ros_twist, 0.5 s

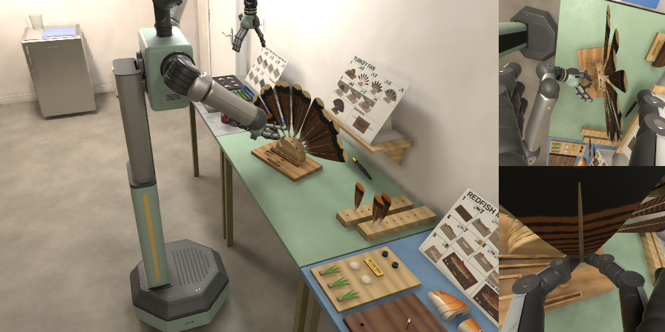R 564 10 147, 86 -26 -45, 10 -76 64, 3, tips 0 -11 144, 23 94 136, 0 9 147, -23 93 137. L 479 201 562, 0 0 -100, 99 16 0, 126, tips 0 76 145, 23 -74 147, 0 -74 147, -23 -74 147. Base. Camera -143 -1616 1120, 27 79 -54, 95 -32 1

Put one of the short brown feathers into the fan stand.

right_twist: {linear: {x: -0.004, y: 0.117, z: -0.005}, angular: {x: -0.18, y: -0.06, z: 0.04}}
right_gripper: {position: 0.001}
right_thumb: {thumb_x: 0.000, thumb_y: 0.000, thumb_z: 0.000}
right_index: {index_x: 0.000, index_y: 0.008, index_z: -0.006}
right_middle: {middle_x: 0.000, middle_y: 0.002, middle_z: 0.001}
right_ring: {ring_x: 0.000, ring_y: 0.011, ring_z: -0.008}
left_twist: {linear: {x: 0.000, y: 0.001, z: 0.000}, angular: {x: 0.00, y: 0.00, z: 0.00}}
left_gripper: {position: 0.126}
left_thumb: {thumb_x: 0.000, thumb_y: 0.000, thumb_z: 0.000}
left_index: {index_x: 0.000, index_y: 0.000, index_z: 0.000}
left_middle: {middle_x: 0.000, middle_y: 0.000, middle_z: 0.000}
left_ring: {ring_x: 0.000, ring_y: 0.000, ring_z: 0.000}
cmd_vel: {linear: {x: 0.000, y: 0.000}, angular: {z: 0.000}}
